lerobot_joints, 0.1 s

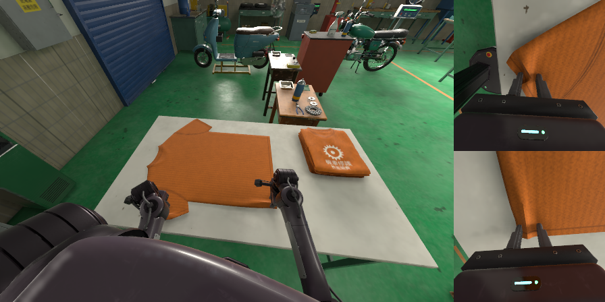R joints 8 -2 -23 90 6 -98 -86, 464 -72 14, 0 0 -100, 97 23 0, 30. L joints -29 -8 21 123 40 -95 42, 245 363 14, 0 0 -100, 97 24 0, 27. Torso joints 788. Base. Head 20 49. Camera 125 27 697, 62 23 -75, 34 -94 0
{"right_j1.pos": 7.8, "right_j2.pos": -2.3, "right_j3.pos": -22.9, "right_j4.pos": 89.7, "right_j5.pos": 5.9, "right_j6.pos": -97.5, "right_j7.pos": -86.3, "right_grip.pos": 27, "left_j1.pos": -28.6, "left_j2.pos": -8.0, "left_j3.pos": 20.8, "left_j4.pos": 123.2, "left_j5.pos": 39.9, "left_j6.pos": -94.9, "left_j7.pos": 42.0, "left_grip.pos": 25, "t1.pos": 788.2, "forward.pos": 0.0, "left.pos": 0.0, "turn_left.pos": 0.0, "pan.pos": 20.1, "tilt.pos": 48.8}

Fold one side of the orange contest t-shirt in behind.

{"right_j1.pos": 8.3, "right_j2.pos": -2.5, "right_j3.pos": -22.7, "right_j4.pos": 88.7, "right_j5.pos": 5.8, "right_j6.pos": -97.2, "right_j7.pos": -86.4, "right_grip.pos": 18, "left_j1.pos": -28.1, "left_j2.pos": -7.7, "left_j3.pos": 20.6, "left_j4.pos": 122.6, "left_j5.pos": 39.9, "left_j6.pos": -94.9, "left_j7.pos": 42.3, "left_grip.pos": 16, "t1.pos": 787.8, "forward.pos": 0.0, "left.pos": 0.0, "turn_left.pos": 0.0, "pan.pos": 20.1, "tilt.pos": 48.8}
